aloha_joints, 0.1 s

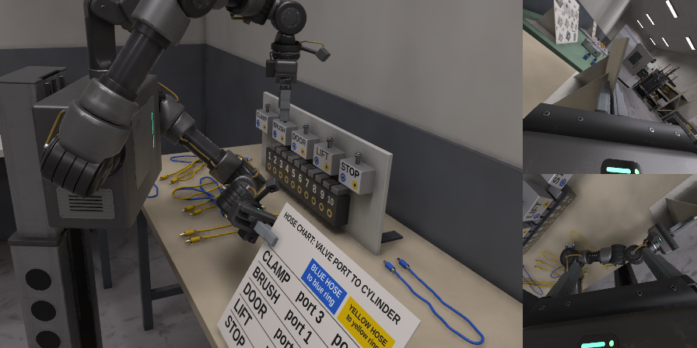R joints 151 -9 -124 83 -50 65 -172, 456 31 398, 0 0 -100, 0 -100 0, 110. L joints 49 3 -83 110 12 -35 73, 438 -240 199, 42 -91 2, -79 -36 50, 3. Torso joints 674. Base. Camera 404 -1105 687, 0 93 -37, 100 1 3
[0.862, 0.048, -1.440, 1.913, 0.202, -0.604, 1.279, 0.03, 2.641, -0.161, -2.158, 1.447, -0.866, 1.135, -3.004, 1.00, 0.674, 0.000, 0.000, 0.000]

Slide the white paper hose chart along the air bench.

[0.859, 0.048, -1.440, 1.912, 0.206, -0.600, 1.278, 0.00, 2.641, -0.162, -2.159, 1.446, -0.866, 1.135, -3.005, 1.00, 0.674, 0.000, 0.000, 0.000]
